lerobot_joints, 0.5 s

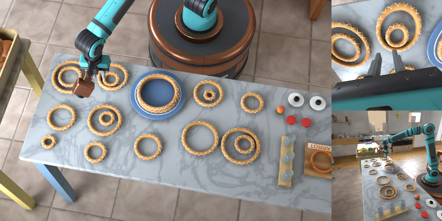R joints 20 13 97 1 70 -35, 725 -244 77, 0 1 -100, -25 97 1, 27. Camera 1485 315 1620, -41 -15 -90, -33 95 -1
{"j1.pos": 20.4, "j2.pos": 12.7, "j3.pos": 97.4, "j4.pos": 0.5, "j5.pos": 69.8, "j6.pos": -34.7, "grip.pos": 25}

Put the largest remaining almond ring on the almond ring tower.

{"j1.pos": 24.9, "j2.pos": 15.4, "j3.pos": 97.1, "j4.pos": -0.1, "j5.pos": 67.2, "j6.pos": -34.9, "grip.pos": 25}
